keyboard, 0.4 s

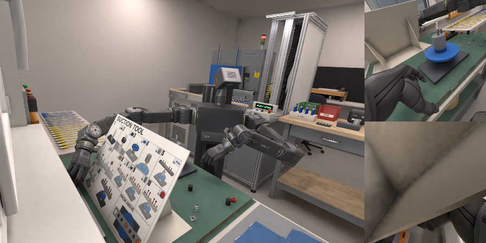R -343 408 566, -34 80 -50, 62 -21 -76, 24, tips 12 21 104, 20 57 106, 6 58 105, -8 34 55, -17 33 50. L 152 405 787, -17 92 35, 89 0 45, 38, tips 13 -5 105, 13 -73 105, 5 -37 62, -9 -34 55, -18 -32 50. Base. Camera 1273, 2 27 96, 100 -8 0

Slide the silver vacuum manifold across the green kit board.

R> f1
